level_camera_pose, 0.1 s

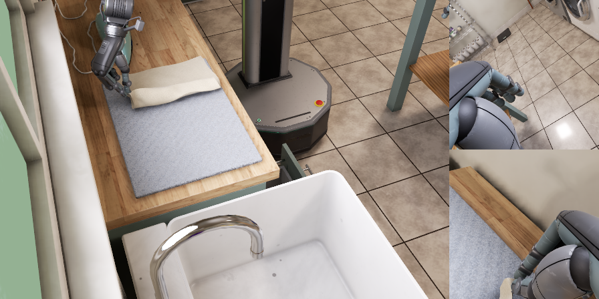R -324 930 1101, 28 95 -12, -70 12 -70, 0, tips 18 46 149, 20 61 149, 7 54 74, -12 51 67, -26 50 61. L 705 873 1314, 0 100 0, -34 0 94, 114, tips 18 13 147, 25 -124 148, 5 -124 149, -15 -125 145, -33 -123 122. Camera 1879, -2 73 68, 100 3 0
R419732525528595488430512430000t500500500i500500500m500500500r500500500l500500500 L676718579500600500466500594114t500500500i500500500m500500500r500500500l500500500

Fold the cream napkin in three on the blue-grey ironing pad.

R421733521528595483429508430000t502513496i502489497l501500500
